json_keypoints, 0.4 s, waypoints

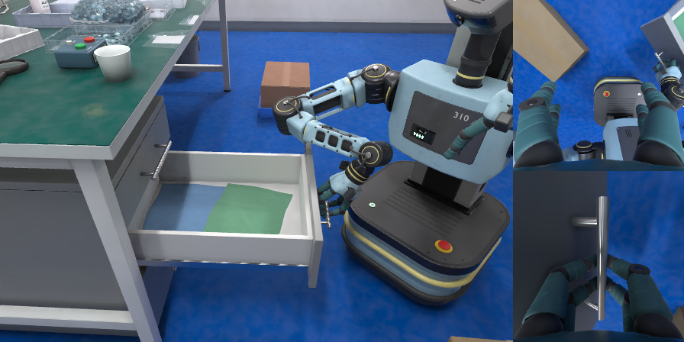R 378 -151 361, 36 -35 -86, -61 61 -50, 0, tips 18 -1 127, 19 7 131, -19 7 131, -19 -1 127. L 387 182 699, 0 0 -100, 0 -100 0, 112, tips 19 66 131, 19 -66 131, -19 -66 131, -19 66 131. Camera 1017 280 1059, -53 -59 -60, -74 67 0
{"right": {"points": [334.9, -108.3, 464.2, 384.2, -156.9, 365.6, 371.9, -144.7, 355.5], "thumb": [18.5, -1.1, 126.6], "index": [18.6, 7.3, 130.9], "middle": [-18.6, 7.3, 131.2], "ring": [-18.6, -1.1, 127.1]}, "left": {"points": [387.0, 182.2, 819.1, 386.7, 116.6, 699.0, 386.7, 248.3, 699.3], "thumb": [18.6, 66.1, 131.0], "index": [18.6, -66.1, 131.1], "middle": [-18.6, -66.1, 131.0], "ring": [-18.6, 66.1, 131.0]}}

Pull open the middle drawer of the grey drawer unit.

{"right": {"points": [330.4, -103.2, 465.3, 378.7, -151.0, 365.8, 366.4, -138.8, 356.0], "thumb": [18.5, 17.9, 113.4], "index": [18.6, -31.7, 98.8], "middle": [-18.6, -31.6, 98.9], "ring": [-18.6, 29.5, 101.5]}, "left": {"points": [386.6, 182.4, 819.4, 386.5, 116.7, 699.3, 386.4, 248.4, 699.4]}}
